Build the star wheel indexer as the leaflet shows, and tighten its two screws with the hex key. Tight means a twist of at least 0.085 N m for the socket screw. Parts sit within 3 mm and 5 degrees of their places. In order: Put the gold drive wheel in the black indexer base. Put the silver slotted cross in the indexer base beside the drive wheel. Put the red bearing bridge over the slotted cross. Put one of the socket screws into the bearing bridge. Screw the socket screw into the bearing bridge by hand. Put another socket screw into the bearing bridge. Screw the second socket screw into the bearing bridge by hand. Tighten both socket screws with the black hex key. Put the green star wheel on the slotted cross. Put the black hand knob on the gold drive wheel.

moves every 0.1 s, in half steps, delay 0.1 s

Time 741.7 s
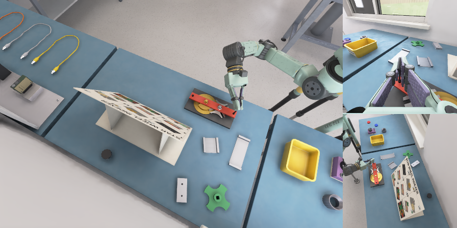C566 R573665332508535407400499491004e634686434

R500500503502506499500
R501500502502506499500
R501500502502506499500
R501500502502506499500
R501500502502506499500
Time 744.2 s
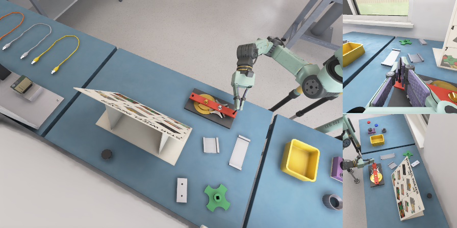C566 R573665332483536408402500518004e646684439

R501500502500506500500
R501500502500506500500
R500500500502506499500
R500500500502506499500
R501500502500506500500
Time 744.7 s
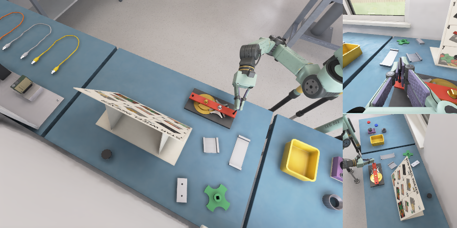C566 R573665332478536409403500523004e648683440

hold
hold
R500500500502500499500
hold
hold
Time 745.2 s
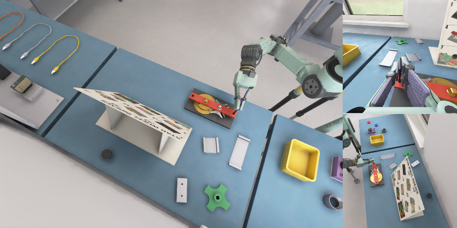C566 R573665332477536410403499525004e649683440

hold
hold
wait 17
R500500500500502500500
R500502500500504500500
R500502500502506499500
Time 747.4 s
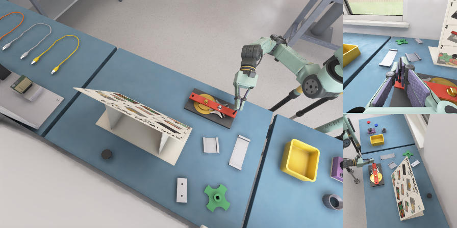C566 R573665332476536410403499526004e649683440

hold
R500502500502504499500
R500502500500506500500
hold
R500502500502504499500
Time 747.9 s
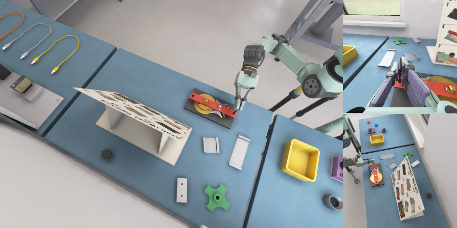C566 R573665332472536411405499530004e651682441

R500502500502504499500
R502502499500506500500
R502502499500506500500
R499502498502504499500
R499502498502504499500
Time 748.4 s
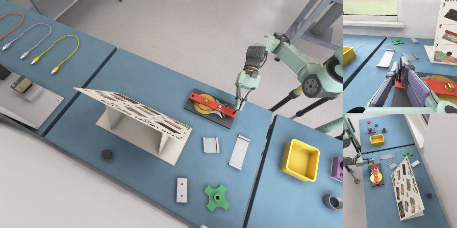C566 R573665332468536412406499534004e653680442

R502502499500506500500
R502502499500506500500
hold
R499502498502504499500
R499504498500506500500
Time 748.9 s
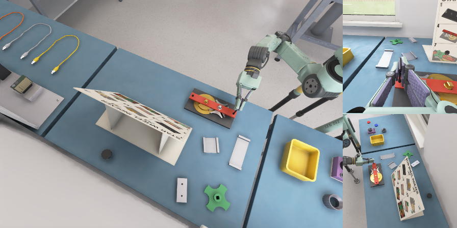C566 R573665332465536414407499537004e654679443

R499504498500506500500
hold
hold
R500504497500502500500
R500504497500504500500
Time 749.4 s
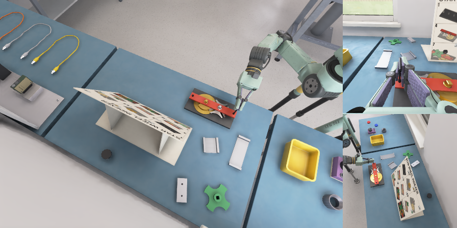C566 R573665332462536415408499540004e655678443

hold
R499504498
R499504498502502499500
R502504499502504499500
R502504499500504500500
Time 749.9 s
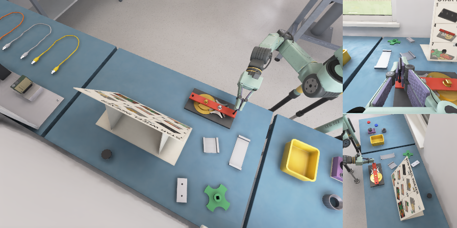C566 R573665332460536416409499542004e656677443

hold
R502504499500502497500
hold
R502504499502502499500
hold
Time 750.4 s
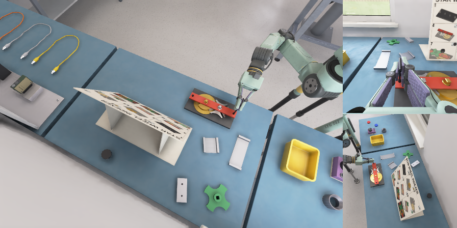C566 R573665332459536416410499544004e657676444

R502504499502502499500
R502504499502504499500
hold
hold
hold
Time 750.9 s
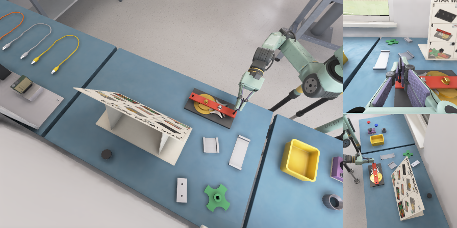C566 R573665332457536417411499546004e658675444

hold
hold
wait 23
R502504499500502497500
hold
R502504499502504499500e505486503
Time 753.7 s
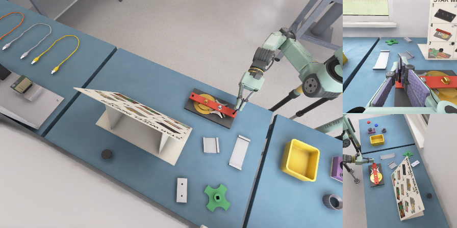C566 R573665332456536417411499546004e658675444

hold
R499504498502504499500
hold
R499504498500504500500
R499504498500504500500
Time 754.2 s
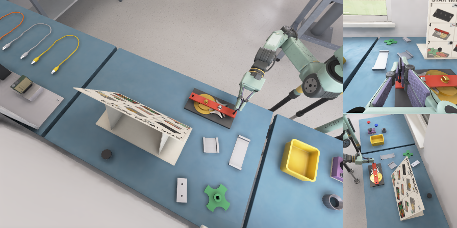C566 R573665332454536419413499549004e659673444

R499504498500504500500
R499504498502504499500
hold
R499504498500502500500
hold
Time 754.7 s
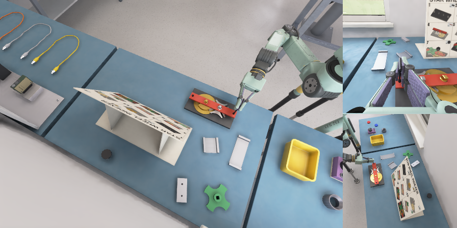C566 R573665332452536420414499551004e660671445

hold
R499504498502502499500
R499504498500504500500
R500504497500504500500
R500504497500504500500
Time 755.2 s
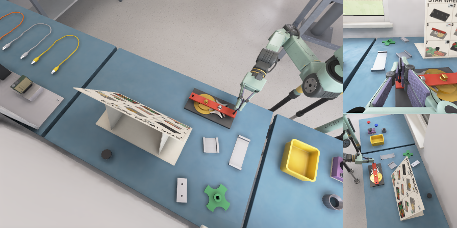C566 R573665332451536421415499553004e661670445

R500504497502504499500
R500504497502504499500
R500504497499504498500
R500504497499504498500
R500504497500504500500
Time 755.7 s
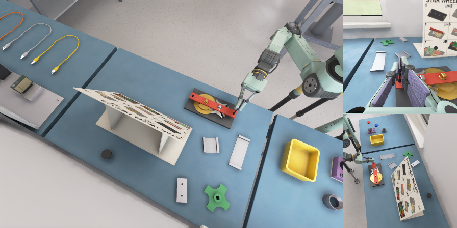C566 R573665332448536423417499556004e662668445

hold
hold
hold
hold
hold
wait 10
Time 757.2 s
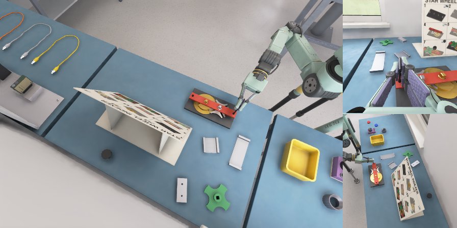C566 R573665332447536423417499556004e662667445

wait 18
R499504498500496497500
R499502498500492497500
R499502498500488497500e487516497
R499500498499486498500
R502494499500488500500
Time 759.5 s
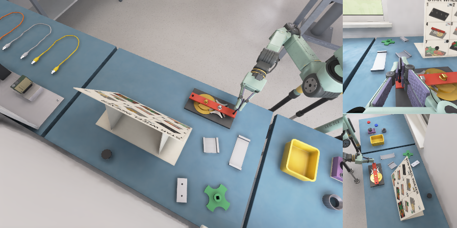C566 R573665332453537420414500551004e660670445

R500490500500490500500
R500488500500486500500
R496492501499480498500
R497494500497476500500
R497496500498476501500
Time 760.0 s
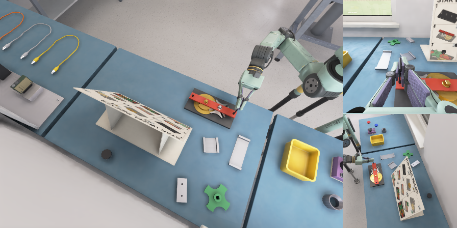C566 R573663332465537414407501538004e653677443

R498498501500476500500
R500498500500474500500
R499498498500474500500
R499500498500476500500
R497500500500476500500
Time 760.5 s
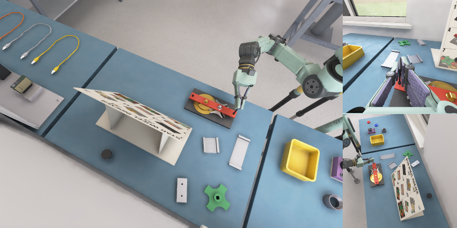C566 R573662332486536408401501515004e642682439

R498500501500474500500
R500500500500474500500
R500500500500476500500
R499500498500476500500
R499500498500474500500
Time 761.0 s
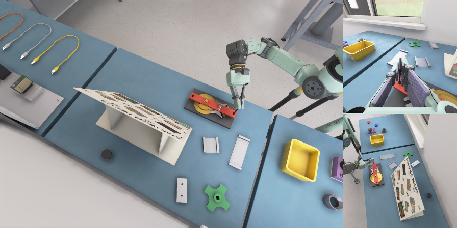C566 R573662332508536407400500492004e632683434

R499500498500474500500
R500502500500476500500
R500502500500476500500
R499502498500474500500
R499502498500474500500
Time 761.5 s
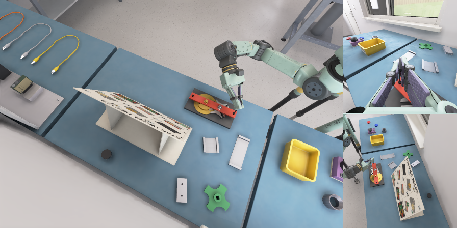C566 R572662332532535412406500466004e621682428

R499502498500476500500
R499500498500478500500
R499502498500480500500
R499502498500484500500
R500502500500490500500
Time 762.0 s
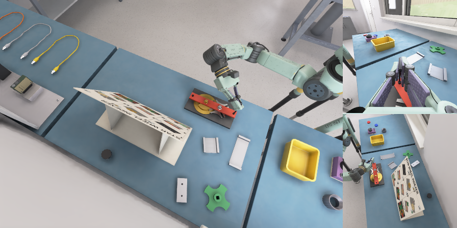C566 R572663331548535420414500448004e612680422

hold
R500500500500498500500
hold
hold
hold
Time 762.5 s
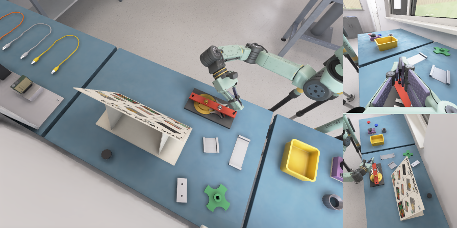C566 R572663331550535421416500446004e611680422

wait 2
R500502500
R500504500
R500506500
R500506500
R500504500
hold
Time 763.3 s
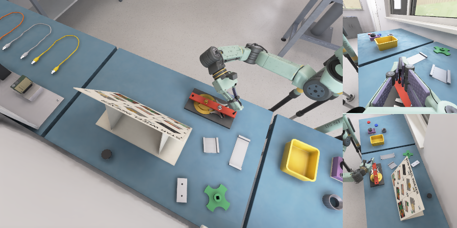C566 R572664331550535421416500446004e612681422

R500502500
hold
R500502500500502500500
hold
R502504499
hold
R500502500500500500500
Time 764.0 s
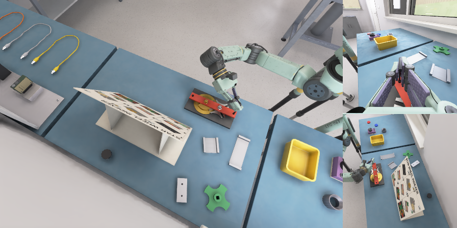C566 R572665331549536421415500447004e612681422

hold
R500500500500502500500
hold
R503502500
hold
hold
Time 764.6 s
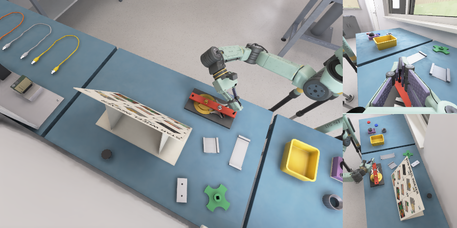C566 R572665331548536420414500448004e613682422

R500504500502500499500
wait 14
R500504500502502499500
R499504498502504499500
R502504499502506499500
R502504499500508500500
